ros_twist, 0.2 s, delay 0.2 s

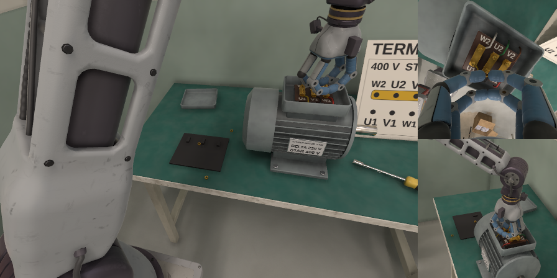R 790 -337 242, 0 0 -100, 50 -86 0, 4, tips 19 -10 131, 18 9 131, -18 6 130, -18 -6 130. Base. Camera 275 -214 535, 70 23 -68, 25 -96 -7

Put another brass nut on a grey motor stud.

twist: {linear: {x: -0.002, y: -0.001, z: -0.009}, angular: {x: 0.00, y: 0.00, z: 0.00}}
gripper: {position: 0.000}
thumb: {thumb_x: 0.000, thumb_y: 0.000, thumb_z: 0.000}
index: {index_x: 0.000, index_y: 0.000, index_z: 0.000}
middle: {middle_x: 0.000, middle_y: 0.000, middle_z: 0.000}
ring: {ring_x: 0.000, ring_y: 0.000, ring_z: 0.000}
cmd_vel: {linear: {x: 0.000, y: 0.000}, angular: {z: 0.00}}
